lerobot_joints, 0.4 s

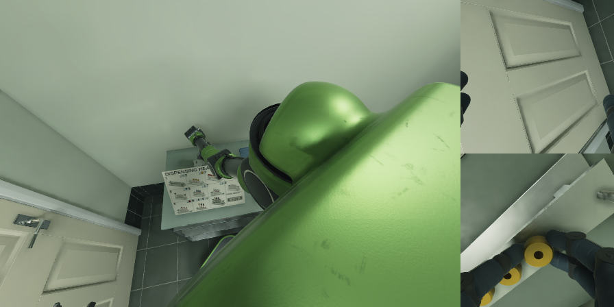R joints 18 33 44 -21 -109 -36, 553 -414 74, 3 2 -100, 96 28 3, 20, tips 0 -20 145, 12 17 147, -12 18 146. L joints 36 -13 114 2 -96 -21, 427 422 151, 68 18 -71, -68 -18 -71, 126, tips 0 75 145, 12 -74 147, -12 -74 147. Torso joints 785. Base. Head -52 55. Camera 78 -57 960, 35 -45 -82, -79 -61 0
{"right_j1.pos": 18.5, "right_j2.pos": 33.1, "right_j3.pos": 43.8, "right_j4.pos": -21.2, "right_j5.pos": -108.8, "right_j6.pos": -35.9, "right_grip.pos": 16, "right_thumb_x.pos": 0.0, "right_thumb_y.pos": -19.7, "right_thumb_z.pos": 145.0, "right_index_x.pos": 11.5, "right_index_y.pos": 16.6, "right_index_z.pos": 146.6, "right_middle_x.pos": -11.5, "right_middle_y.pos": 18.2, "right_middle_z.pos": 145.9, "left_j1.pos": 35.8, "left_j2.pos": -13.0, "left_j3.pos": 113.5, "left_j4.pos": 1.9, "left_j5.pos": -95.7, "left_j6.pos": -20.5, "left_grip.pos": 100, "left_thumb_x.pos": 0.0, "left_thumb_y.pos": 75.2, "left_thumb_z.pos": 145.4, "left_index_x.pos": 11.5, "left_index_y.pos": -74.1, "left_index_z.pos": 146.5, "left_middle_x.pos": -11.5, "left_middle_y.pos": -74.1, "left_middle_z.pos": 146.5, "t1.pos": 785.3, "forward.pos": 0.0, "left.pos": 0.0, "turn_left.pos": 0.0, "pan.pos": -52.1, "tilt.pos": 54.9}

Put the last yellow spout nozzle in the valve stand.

{"right_j1.pos": 18.5, "right_j2.pos": 33.1, "right_j3.pos": 43.8, "right_j4.pos": -21.2, "right_j5.pos": -108.8, "right_j6.pos": -35.9, "right_grip.pos": 15, "right_thumb_x.pos": 0.0, "right_thumb_y.pos": -20.8, "right_thumb_z.pos": 145.0, "right_index_x.pos": 11.5, "right_index_y.pos": 17.6, "right_index_z.pos": 146.7, "right_middle_x.pos": -11.5, "right_middle_y.pos": 19.2, "right_middle_z.pos": 145.9, "left_j1.pos": 35.8, "left_j2.pos": -12.9, "left_j3.pos": 113.5, "left_j4.pos": 1.9, "left_j5.pos": -95.7, "left_j6.pos": -20.5, "left_grip.pos": 100, "left_thumb_x.pos": 0.0, "left_thumb_y.pos": 75.2, "left_thumb_z.pos": 145.4, "left_index_x.pos": 11.5, "left_index_y.pos": -74.1, "left_index_z.pos": 146.5, "left_middle_x.pos": -11.5, "left_middle_y.pos": -74.1, "left_middle_z.pos": 146.5, "t1.pos": 785.3, "forward.pos": 0.0, "left.pos": 0.0, "turn_left.pos": 0.0, "pan.pos": -52.0, "tilt.pos": 55.0}
